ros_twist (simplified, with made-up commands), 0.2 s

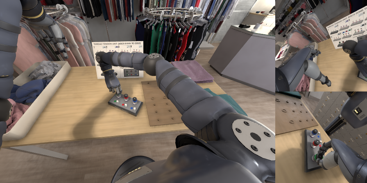R 549 -116 90, 0 -1 -100, -100 -5 0, 18, tips 15 30 124, 23 62 125, 6 63 124, -10 43 56, -22 42 51. L 609 48 378, 0 0 -100, -100 0 0, 96, tips 15 12 123, 21 -106 124, 4 -106 125, -13 -107 122, -28 -104 102. Base. Camera 120 -37 545, 59 -32 -74, -47 -88 0

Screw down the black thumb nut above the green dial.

right_twist: {linear: {x: -0.003, y: 0.003, z: -0.001}, angular: {x: 0.03, y: -0.02, z: -1.58}}
right_gripper: {position: 0.003}
right_thumb: {thumb_x: 0.000, thumb_y: 0.000, thumb_z: 0.000}
right_index: {index_x: 0.000, index_y: 0.000, index_z: 0.000}
right_middle: {middle_x: 0.000, middle_y: 0.000, middle_z: 0.000}
right_ring: {ring_x: 0.000, ring_y: 0.000, ring_z: 0.000}
right_little: {little_x: 0.000, little_y: 0.000, little_z: 0.000}
left_twist: {linear: {x: 0.000, y: 0.000, z: 0.000}, angular: {x: 0.00, y: 0.00, z: 0.00}}
left_gripper: {position: 0.096}
left_thumb: {thumb_x: 0.000, thumb_y: 0.000, thumb_z: 0.000}
left_index: {index_x: 0.000, index_y: 0.000, index_z: 0.000}
left_middle: {middle_x: 0.000, middle_y: 0.000, middle_z: 0.000}
left_ring: {ring_x: 0.000, ring_y: 0.000, ring_z: 0.000}
left_little: {little_x: 0.000, little_y: 0.000, little_z: 0.000}
cmd_vel: {linear: {x: 0.000, y: 0.000}, angular: {z: 0.00}}
